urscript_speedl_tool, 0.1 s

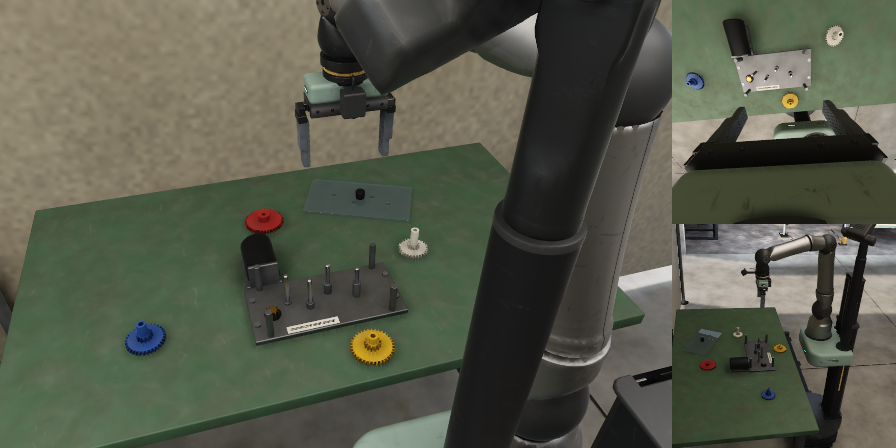R 13 433 726, 0 100 0, 97 0 26, 110. Base. Camera 750, 0 62 79, 100 0 0

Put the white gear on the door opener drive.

speedl(in_tool([0.031, 0.049, 0.048, 0.00, 0.00, 0.00]), a=5)
rq_move(93)
set_base([0.000, 0.000, 0.00])
